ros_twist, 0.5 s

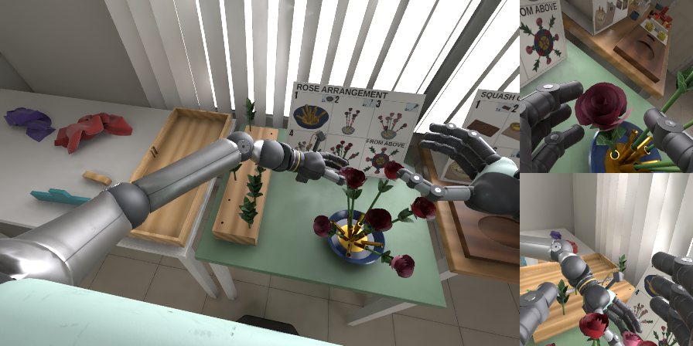R 461 -218 407, 54 84 -7, 84 -52 14, 85, tips 0 -54 145, 23 48 146, 0 48 146, -23 48 146. L 580 -145 178, 19 -91 -38, -84 -35 42, 66, tips 0 44 145, 23 -29 146, 0 -40 146, -23 -27 146. Base. Camera 127 12 739, 59 11 -80, 18 -98 0

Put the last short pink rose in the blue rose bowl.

right_twist: {linear: {x: 0.000, y: 0.000, z: 0.000}, angular: {x: 0.00, y: 0.00, z: 0.00}}
right_gripper: {position: 0.074}
right_thumb: {thumb_x: 0.000, thumb_y: 0.008, thumb_z: -0.001}
right_index: {index_x: 0.000, index_y: -0.002, index_z: 0.000}
right_middle: {middle_x: 0.000, middle_y: -0.002, middle_z: 0.000}
right_ring: {ring_x: 0.000, ring_y: -0.002, ring_z: 0.000}
left_twist: {linear: {x: 0.000, y: 0.000, z: 0.000}, angular: {x: 0.00, y: 0.00, z: 0.00}}
left_gripper: {position: 0.076}
left_thumb: {thumb_x: 0.000, thumb_y: -0.002, thumb_z: 0.000}
left_index: {index_x: 0.000, index_y: -0.008, index_z: 0.003}
left_middle: {middle_x: 0.000, middle_y: 0.000, middle_z: 0.000}
left_ring: {ring_x: 0.000, ring_y: -0.017, ring_z: 0.001}
cmd_vel: {linear: {x: 0.000, y: 0.000}, angular: {z: 0.000}}
